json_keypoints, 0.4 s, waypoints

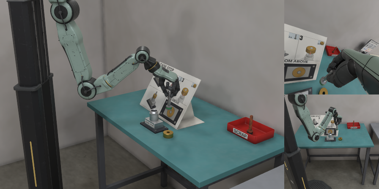R 589 48 223, 4 13 -99, 100 6 5, 5, tips 19 43 148, 31 66 150, 8 68 150, -13 52 67. Base. Camera 705 -1777 907, -13 93 -35, 99 14 -1
{"arm": {"points": [584.5, 32.6, 341.9, 577.1, 47.2, 222.4, 601.9, 48.8, 223.6], "thumb": [19.3, 43.2, 148.2], "index": [30.7, 66.5, 149.8], "middle": [7.7, 68.0, 149.9], "ring": [-13.4, 52.0, 67.0]}, "base": [0.0, 0.0, 0.000]}

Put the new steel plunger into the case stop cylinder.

{"arm": {"points": [585.9, 32.6, 342.2, 580.5, 47.3, 222.8, 600.5, 48.6, 223.7], "thumb": [20.4, 57.8, 143.3], "index": [29.0, 59.5, 147.1], "middle": [7.2, 60.5, 146.2], "ring": [-13.4, 52.1, 67.0]}, "base": [-40.9, 0.0, 0.000]}
